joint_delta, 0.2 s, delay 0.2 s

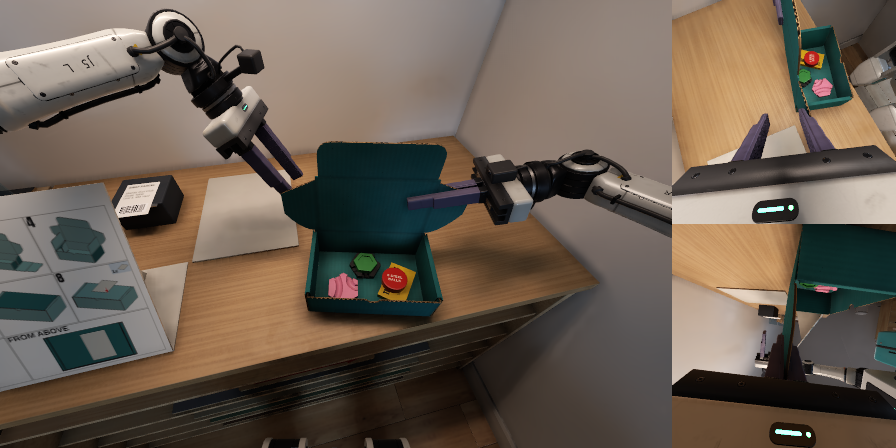R joints 66 60 -78 85 -23 61 88, 496 -142 166, 4 97 -26, -100 5 2, 3. L joints 96 35 -92 77 -61 75 -54, 538 86 173, -5 -50 -87, -100 6 2, 55. Torso joints 329. Base. Head 0 49. Camera 148 0 496, 66 0 -75, 0 -100 0

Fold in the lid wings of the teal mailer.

R497503500505499489499497 L512520488601492462570501 T502 B500500500
